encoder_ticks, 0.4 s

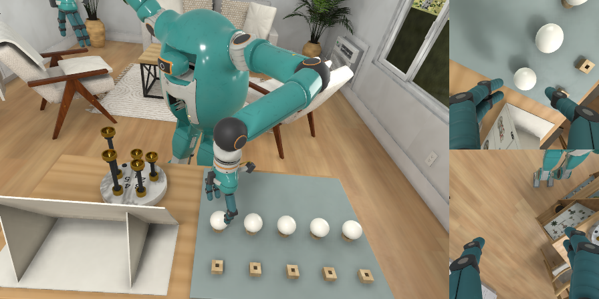R joints -20 134 45 106 131 -87 -54, 353 -304 325, 0 0 -100, 0 100 0, 126, tips 0 -75 146, 12 74 147, -12 74 147. L joints 75 87 -76 86 -80 78 77, 454 484 103, 0 0 -100, 46 89 0, 67, tips 0 43 145, 12 -42 146, -12 -42 146. Torso joints 486. Base. Camera 833 721 646, -66 -43 -62, -60 79 10
1822,3575,2560,3251,3541,1059,1438,126,0,-75,146,12,74,147,-12,74,147,2902,3042,1178,3021,1139,2934,2921,67,0,43,145,12,-42,146,-12,-42,146,486,0,0,2048

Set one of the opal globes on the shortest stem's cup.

1821,3576,2560,3250,3541,1059,1438,126,0,-75,146,12,74,147,-12,74,147,2891,3045,1176,3020,1138,2917,2933,68,0,43,145,12,-42,146,-12,-42,146,486,0,0,2048
